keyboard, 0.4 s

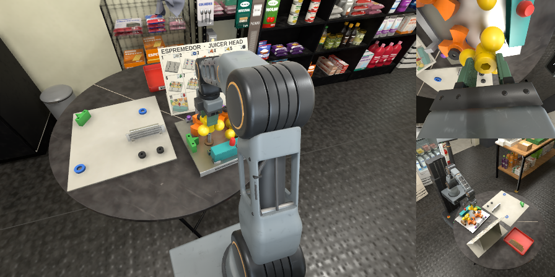R 4 493 532, 0 100 0, 42 0 -91, 40. Base. Head -20 49. Camera 665, 0 75 66, 100 0 0

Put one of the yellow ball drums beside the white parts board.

> d1 r7 x10
